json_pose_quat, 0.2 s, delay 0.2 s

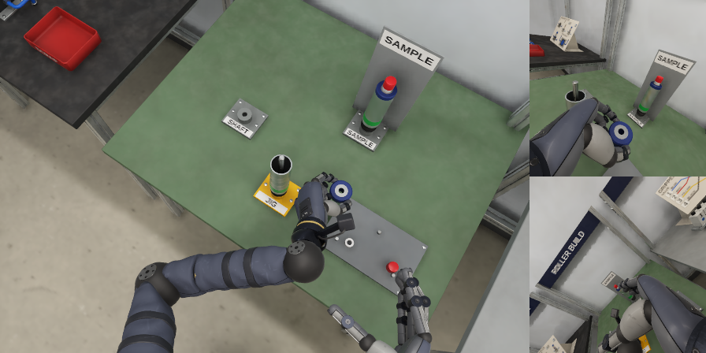R 455 131 457, 36 93 -10, 92 -37 -13, 96, tips 15 -12 123, 21 106 124, 4 106 125, -13 107 122, -28 104 102. L 632 281 204, 72 -26 -65, -34 -94 0, 26, tips 15 -18 124, 15 -74 125, 6 -45 63, -10 -42 56, -22 -42 51. Camera 321 209 1052, 25 24 -94, 68 -73 0
{"right": {"position": [0.455, 0.131, 0.457], "rotation": [0.414, -0.639, -0.376, -0.528], "gripper": 0.096, "thumb": [0.015, -0.012, 0.123], "index": [0.021, 0.106, 0.124], "middle": [0.004, 0.106, 0.125], "ring": [-0.013, 0.107, 0.122], "little": [-0.028, 0.104, 0.102]}, "left": {"position": [0.632, 0.281, 0.204], "rotation": [0.071, 0.894, -0.157, 0.413], "gripper": 0.026, "thumb": [0.015, -0.018, 0.124], "index": [0.015, -0.074, 0.125], "middle": [0.006, -0.045, 0.063], "ring": [-0.010, -0.042, 0.056], "little": [-0.022, -0.042, 0.051]}}

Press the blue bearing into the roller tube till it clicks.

{"left": {"position": [0.606, 0.341, 0.271], "rotation": [0.071, 0.894, -0.158, 0.412], "gripper": 0.011, "thumb": [0.017, -0.038, 0.120], "index": [0.017, -0.055, 0.121], "ring": [-0.010, -0.043, 0.056], "little": [-0.021, -0.042, 0.051]}}
